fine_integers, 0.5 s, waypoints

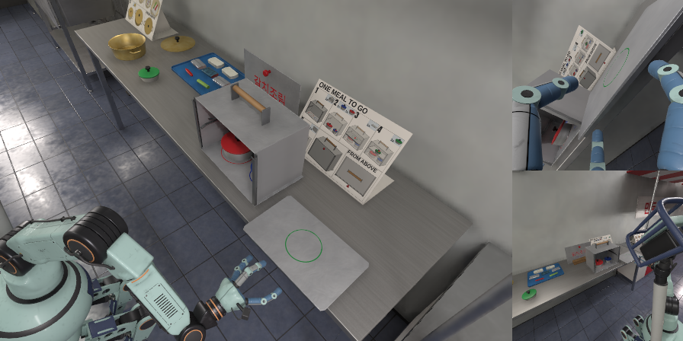R 494 -442 65, 99 4 9, 9 0 -100, 109, tips 0 -35 147, 64 37 147, -68 39 147. Base. Camera 227 -761 938, 41 54 -73, 80 -59 1
49359,-44249,6503,-11625,11065,-12207,10937,0,-3542,14672,6427,3731,14674,-6778,3924,14671,0,0,0

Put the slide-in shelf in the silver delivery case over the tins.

49251,-44270,1029,-11624,11058,-12211,10949,0,-3531,14670,6431,3699,14757,-6835,3931,14690,1,2,0
